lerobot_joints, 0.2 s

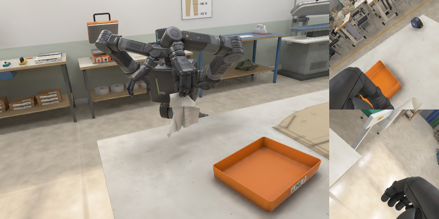R joints 151 11 -97 112 -70 107 -47, 380 -39 1004, -1 -6 -100, 74 -67 3, 65, tips 15 7 125, 21 87 125, 4 86 125, -13 87 122, -27 89 109. L joints 151 34 -112 82 85 -100 86, 588 273 1103, 9 3 -100, -65 -76 -8, 0, tips 15 -32 123, 20 -45 124, 6 -46 125, -13 -47 122, -27 -49 110. Torso joints 143. Camera 1380 584 1407, -83 -40 -39, -42 91 -6
{"right_j1.pos": 151.2, "right_j2.pos": 11.4, "right_j3.pos": -96.6, "right_j4.pos": 112.4, "right_j5.pos": -69.9, "right_j6.pos": 107.1, "right_j7.pos": -47.2, "right_grip.pos": 67, "right_thumb_x.pos": 14.9, "right_thumb_y.pos": 6.8, "right_thumb_z.pos": 124.6, "right_index_x.pos": 21.4, "right_index_y.pos": 86.6, "right_index_z.pos": 125.1, "right_middle_x.pos": 4.1, "right_middle_y.pos": 86.2, "right_middle_z.pos": 125.3, "right_ring_x.pos": -12.6, "right_ring_y.pos": 87.0, "right_ring_z.pos": 121.7, "right_little_x.pos": -27.1, "right_little_y.pos": 88.6, "right_little_z.pos": 109.3, "left_j1.pos": 151.1, "left_j2.pos": 33.7, "left_j3.pos": -112.3, "left_j4.pos": 81.8, "left_j5.pos": 84.9, "left_j6.pos": -99.7, "left_j7.pos": 86.2, "left_grip.pos": 0, "left_thumb_x.pos": 15.2, "left_thumb_y.pos": -31.9, "left_thumb_z.pos": 123.5, "left_index_x.pos": 20.2, "left_index_y.pos": -44.7, "left_index_z.pos": 123.6, "left_middle_x.pos": 5.5, "left_middle_y.pos": -45.8, "left_middle_z.pos": 124.7, "left_ring_x.pos": -12.8, "left_ring_y.pos": -47.3, "left_ring_z.pos": 121.9, "left_little_x.pos": -27.2, "left_little_y.pos": -48.6, "left_little_z.pos": 109.5, "t1.pos": 142.6}

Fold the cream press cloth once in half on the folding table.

{"right_j1.pos": 151.2, "right_j2.pos": 11.4, "right_j3.pos": -96.6, "right_j4.pos": 112.4, "right_j5.pos": -69.9, "right_j6.pos": 107.1, "right_j7.pos": -47.1, "right_grip.pos": 68, "right_thumb_x.pos": 14.9, "right_thumb_y.pos": 7.8, "right_thumb_z.pos": 124.5, "right_index_x.pos": 21.3, "right_index_y.pos": 87.1, "right_index_z.pos": 125.1, "right_middle_x.pos": 4.2, "right_middle_y.pos": 86.3, "right_middle_z.pos": 125.3, "right_ring_x.pos": -12.6, "right_ring_y.pos": 86.6, "right_ring_z.pos": 121.6, "right_little_x.pos": -27.2, "right_little_y.pos": 89.0, "right_little_z.pos": 109.0, "left_j1.pos": 151.4, "left_j2.pos": 40.4, "left_j3.pos": -111.4, "left_j4.pos": 82.8, "left_j5.pos": 81.6, "left_j6.pos": -94.6, "left_j7.pos": 73.1, "left_grip.pos": 0, "left_thumb_x.pos": 18.1, "left_thumb_y.pos": -58.4, "left_thumb_z.pos": 112.4, "left_index_x.pos": 19.0, "left_index_y.pos": -31.2, "left_index_z.pos": 116.8, "left_middle_x.pos": 5.0, "left_middle_y.pos": -38.4, "left_middle_z.pos": 120.8, "left_ring_x.pos": -12.8, "left_ring_y.pos": -47.3, "left_ring_z.pos": 121.9, "left_little_x.pos": -27.1, "left_little_y.pos": -48.5, "left_little_z.pos": 109.5, "t1.pos": 142.6}
